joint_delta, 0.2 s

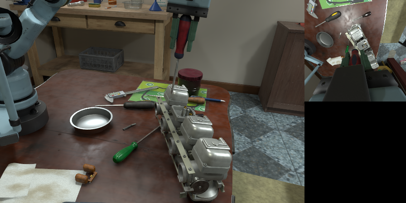R joints 34 45 67 -4 96 -83, 395 -283 273, -12 0 -99, 75 -66 -9, 32. Camera 26 -741 424, 47 74 -48, 85 -52 3

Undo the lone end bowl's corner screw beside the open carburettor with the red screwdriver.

R500519485498509803490
